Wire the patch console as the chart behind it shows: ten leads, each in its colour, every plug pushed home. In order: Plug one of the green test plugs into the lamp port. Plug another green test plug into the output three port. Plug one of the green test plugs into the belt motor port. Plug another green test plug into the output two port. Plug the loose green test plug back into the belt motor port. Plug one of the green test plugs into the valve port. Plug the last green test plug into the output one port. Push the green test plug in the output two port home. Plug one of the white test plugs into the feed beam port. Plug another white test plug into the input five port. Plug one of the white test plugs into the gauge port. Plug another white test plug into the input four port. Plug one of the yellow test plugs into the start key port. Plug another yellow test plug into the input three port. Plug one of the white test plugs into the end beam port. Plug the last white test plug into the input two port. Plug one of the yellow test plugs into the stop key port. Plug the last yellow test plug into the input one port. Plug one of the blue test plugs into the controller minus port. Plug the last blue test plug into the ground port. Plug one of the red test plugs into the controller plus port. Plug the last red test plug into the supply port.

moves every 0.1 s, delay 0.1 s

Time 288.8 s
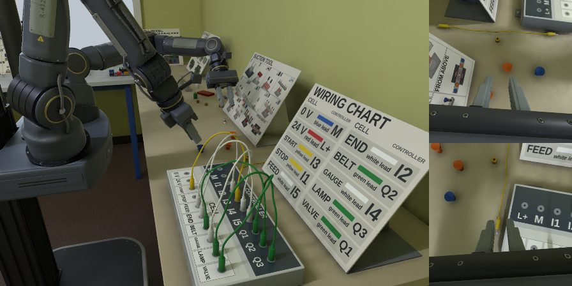C525 R489586451538589524552502414019e426468435 L513583518520577439405500470026e430538586

R499506500493502511500
R499507500493502512500
R499507500493501512500
R499506500493501512500
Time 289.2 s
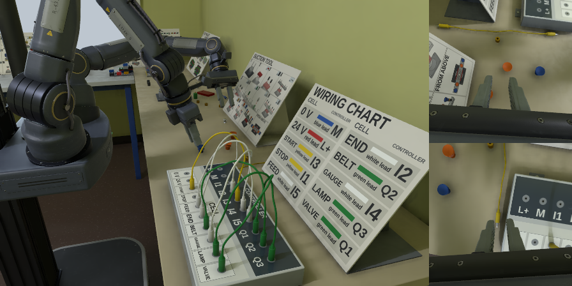C525 R489589452523596514549501413019e427474456 L513583518520577439405500470026e430538586

R498506500493502512500
R498507500493502512500
R499507500493502512500
R499506500493502511500
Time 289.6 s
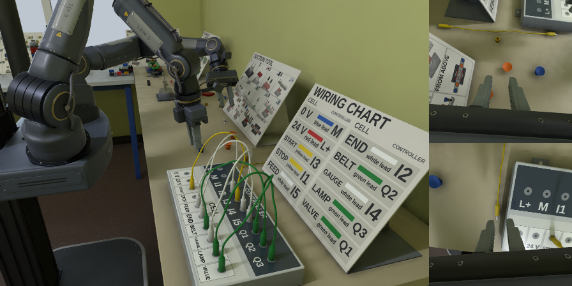C525 R489592452506600503547500412019e431481468 L513583518520577439405500470026e430538586

R498505500493502511500
R498505501494501512500
R498505501494501512500e516522517
R498505501493501512500
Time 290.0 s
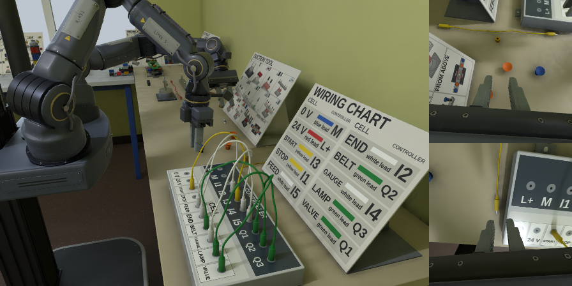C525 R489594453489599493545499411019e436489475 L513583518520577439405500470026e430538586

R497504501493502512500
R497505501493502512500
R498505500494502511500
R499505500494502511500
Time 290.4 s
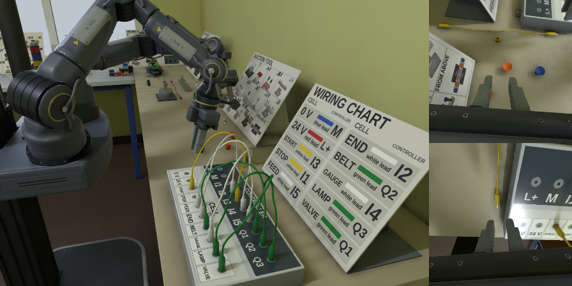C525 R488596453472595484543497410019e442498480 L513583518520577439405500470026e430538586

R499504500494502512500
R499505501493501512500
R498505501493501512500
R498505501493502512500
